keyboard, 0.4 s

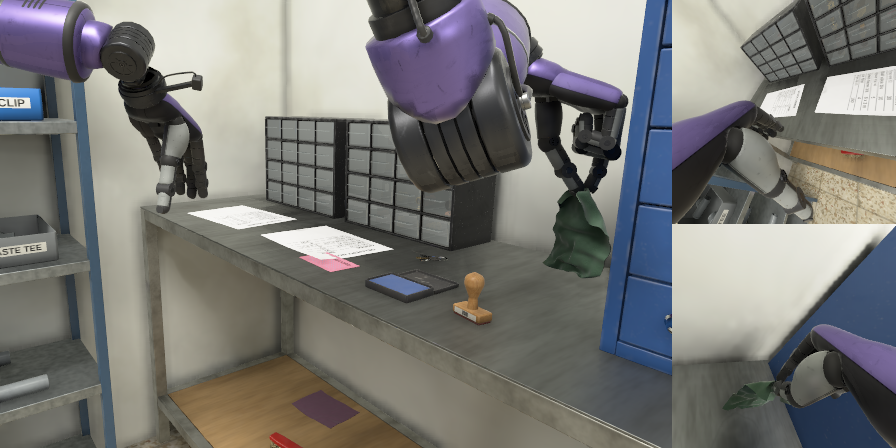R 458 124 942, 19 98 -1, 98 -19 -10, 0, tips 27 70 216, 29 95 218, 12 79 110, -18 75 98, -39 74 89. L -348 198 1160, 0 100 0, -11 0 -99, 168, tips 26 19 216, 37 -182 218, 7 -183 219, -22 -184 213, -49 -181 180. Camera 1207, 0 22 98, 100 -1 0

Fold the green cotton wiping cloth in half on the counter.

R> d3 r2 s4 e7 l1 index 0 -1 -1
